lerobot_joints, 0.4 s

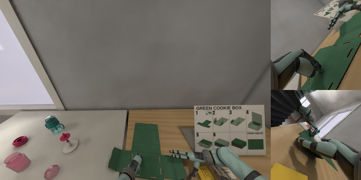R joints 24 52 -30 86 141 -70 -69, 437 -213 778, 5 46 -88, 11 88 47, 81, tips 79 31 77, 22 120 83, 3 129 86. L joints -4 3 -33 116 -8 -45 28, 414 22 779, 47 -17 -87, -82 30 -50, 0, tips 13 -31 104, 18 -42 105, 4 -42 106. Torso joints 230. Base. Camera 160 10 1382, 87 11 -48, 12 -99 -2
{"right_j1.pos": 23.9, "right_j2.pos": 52.2, "right_j3.pos": -29.6, "right_j4.pos": 86.0, "right_j5.pos": 140.7, "right_j6.pos": -70.0, "right_j7.pos": -69.3, "right_grip.pos": 100, "right_thumb_x.pos": 78.9, "right_thumb_y.pos": 30.9, "right_thumb_z.pos": 77.4, "right_index_x.pos": 22.0, "right_index_y.pos": 119.6, "right_index_z.pos": 82.9, "right_middle_x.pos": 3.4, "right_middle_y.pos": 128.7, "right_middle_z.pos": 85.5, "left_j1.pos": -3.9, "left_j2.pos": 3.0, "left_j3.pos": -32.8, "left_j4.pos": 115.6, "left_j5.pos": -7.9, "left_j6.pos": -44.8, "left_j7.pos": 28.4, "left_grip.pos": 0, "left_thumb_x.pos": 12.7, "left_thumb_y.pos": -31.0, "left_thumb_z.pos": 104.3, "left_index_x.pos": 17.6, "left_index_y.pos": -42.2, "left_index_z.pos": 105.4, "left_middle_x.pos": 3.9, "left_middle_y.pos": -41.6, "left_middle_z.pos": 105.7, "t1.pos": 230.4, "forward.pos": 0.0, "left.pos": 0.0, "turn_left.pos": 0.0}

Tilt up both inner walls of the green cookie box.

{"right_j1.pos": 24.0, "right_j2.pos": 52.2, "right_j3.pos": -29.7, "right_j4.pos": 86.2, "right_j5.pos": 140.6, "right_j6.pos": -69.8, "right_j7.pos": -69.1, "right_grip.pos": 100, "right_thumb_x.pos": 78.1, "right_thumb_y.pos": 30.8, "right_thumb_z.pos": 78.2, "right_index_x.pos": 22.2, "right_index_y.pos": 120.4, "right_index_z.pos": 81.0, "right_middle_x.pos": 3.4, "right_middle_y.pos": 128.8, "right_middle_z.pos": 85.4, "left_j1.pos": -3.9, "left_j2.pos": 3.1, "left_j3.pos": -32.7, "left_j4.pos": 115.5, "left_j5.pos": -7.9, "left_j6.pos": -44.6, "left_j7.pos": 28.2, "left_grip.pos": 0, "left_thumb_x.pos": 13.7, "left_thumb_y.pos": -44.3, "left_thumb_z.pos": 100.2, "left_index_x.pos": 17.2, "left_index_y.pos": -34.0, "left_index_z.pos": 102.1, "left_middle_x.pos": 3.9, "left_middle_y.pos": -37.7, "left_middle_z.pos": 103.2, "t1.pos": 230.4, "forward.pos": 0.0, "left.pos": 0.0, "turn_left.pos": 0.0}
